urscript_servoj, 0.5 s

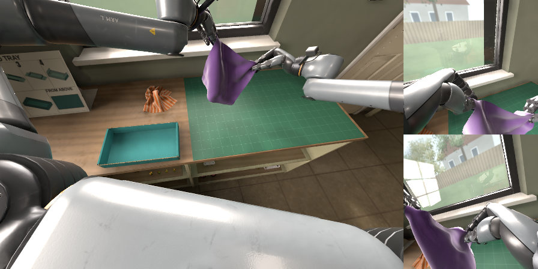R joints 88 72 -111 96 46 24 112, 661 -116 1079, -6 87 -50, 98 15 13, 0, tips 16 39 125, 24 51 125, 6 52 126, -13 48 121. L joints 100 73 -94 120 46 -48 121, 645 59 1176, 31 -49 -82, -94 -29 -18, 0, tips 15 -38 124, 24 -49 125, 6 -50 124, -13 -47 121. Torso joints 676. Base. Head 10 60. Camera 116 12 1414, 49 9 -87, 17 -98 0
servoj([1.5389, 1.2628, -1.9457, 1.6789, 0.7963, 0.4143, 1.9462]) # right
rq_move(255) # right
set_thumb([0.016, 0.039, 0.125]) # right
set_index([0.024, 0.051, 0.125]) # right
set_middle([0.006, 0.052, 0.126]) # right
set_ring([-0.013, 0.048, 0.121]) # right
servoj([1.7421, 1.2667, -1.6428, 2.0968, 0.7997, -0.8352, 2.1041]) # left
rq_move(255) # left
set_thumb([0.015, -0.038, 0.124]) # left
set_index([0.024, -0.049, 0.125]) # left
set_middle([0.006, -0.050, 0.124]) # left
set_ring([-0.013, -0.047, 0.121]) # left
set_torso([0.676])
set_base([0.000, 0.000, 0.0000])
set_head([0.1747, 1.0481])

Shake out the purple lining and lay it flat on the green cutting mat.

servoj([1.5770, 1.3414, -1.8998, 1.7933, 0.7642, 0.2021, 1.8831]) # right
set_thumb([0.018, 0.062, 0.118]) # right
set_index([0.023, 0.042, 0.121]) # right
set_middle([0.006, 0.044, 0.123]) # right
servoj([1.7007, 1.2830, -1.6596, 2.0829, 0.7159, -0.7541, 2.0386]) # left
set_thumb([0.018, -0.056, 0.118]) # left
set_index([0.023, -0.040, 0.121]) # left
set_middle([0.006, -0.045, 0.122]) # left
set_ring([-0.012, -0.047, 0.121]) # left
set_base([0.000, 0.000, 0.0001])
set_head([0.1722, 1.0464])
